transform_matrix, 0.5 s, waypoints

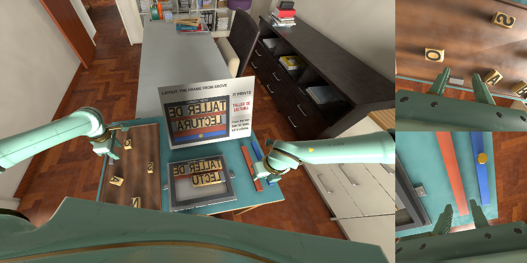R 332 -218 59, 0 0 -100, 28 -96 0, 36. L 351 388 90, 0 0 -100, -96 -30 0, 47. Base. Camera 114 10 654, 56 8 -83, 13 -99 0
right matrix: 0.959 0.283 0.001 0.332 0.283 -0.959 -0.002 -0.218 0.001 0.002 -1.000 0.059; gripper: 0.036
left matrix: 0.297 -0.955 0.001 0.351 -0.955 -0.296 0.002 0.388 -0.002 -0.002 -1.000 0.090; gripper: 0.047
base: 0.000 0.000 0.000

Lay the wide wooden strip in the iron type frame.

right matrix: 0.959 0.283 0.001 0.334 0.283 -0.959 -0.002 -0.217 0.001 0.002 -1.000 0.020
left matrix: 0.296 -0.955 0.001 0.350 -0.955 -0.296 0.002 0.388 -0.002 -0.001 -1.000 0.089
